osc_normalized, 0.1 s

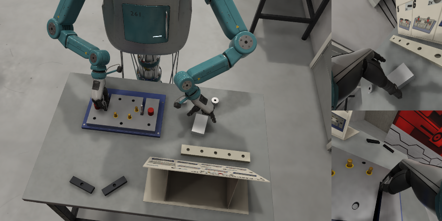R 393 -175 64, 11 19 -98, 94 -34 4, 2, tips 15 33 125, 16 55 125, 7 45 63. L 443 264 83, 0 0 -100, -25 -97 0, 72, tips 15 12 123, 15 -105 124, 7 -44 74. Base. Camera 1126 83 1180, -54 1 -84, -3 100 4

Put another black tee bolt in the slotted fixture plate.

[0.000, 0.000, 0.000, 0.000, 0.000, 0.000, 0.92, -0.002, -0.015, 0.002, 0.000, 0.009, 0.002, 0.000, 0.000, 0.000, 0.000, 0.000, 0.000, 0.000, 0.000, 0.000, -0.49, 0.000, 0.000, 0.000, 0.000, 0.000, 0.000, 0.000, 0.000, 0.000, 0.000, 0.000, 0.000]
